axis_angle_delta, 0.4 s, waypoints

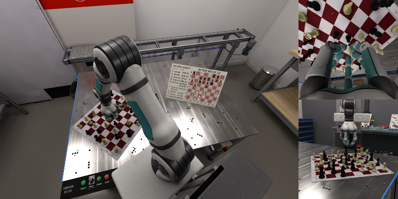R 536 77 124, 0 0 -100, -1 100 0, 24, tips 0 -20 147, 19 -6 147, 12 16 146, -12 16 146, -19 -6 146. Base. Camera 3 143 902, 50 -36 -78, -58 -81 0

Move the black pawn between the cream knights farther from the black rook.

position: -0.1 0.0 -6.6; rotation: -0.18 0.98 -0.08 0.1; gripper: 2.5; thumb: 0.0 0.0 0.0; index: -0.1 0.0 0.0; middle: 0.0 0.0 0.0; ring: 0.0 0.0 0.0; little: 0.0 0.0 0.0
base: 0.0 0.0 0.0
